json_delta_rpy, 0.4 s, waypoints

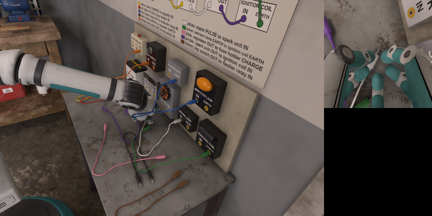R 658 -215 44, 57 36 -74, 32 -93 -21, 25, tips 0 -21 146, 20 -6 146, 11 16 146, -13 17 146, -21 -6 146. Base. Camera 216 -711 553, 59 55 -59, 71 -70 5

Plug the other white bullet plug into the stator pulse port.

{"arm": {"position": {"x": 1.5, "y": 1.9, "z": -28.1}, "rotation": {"roll": 0.2, "pitch": -0.6, "yaw": 0.0}, "thumb": {"thumb_x": 0.0, "thumb_y": 0.1, "thumb_z": 0.2}, "index": {"index_x": 0.2, "index_y": -0.4, "index_z": 0.4}, "middle": {"middle_x": 1.8, "middle_y": 1.0, "middle_z": 0.4}, "ring": {"ring_x": -0.8, "ring_y": 0.5, "ring_z": 1.0}, "little": {"little_x": -1.7, "little_y": 0.2, "little_z": 1.6}}, "base": {"forward": -0.1, "left": 0.0, "turn_left": 0.0}}
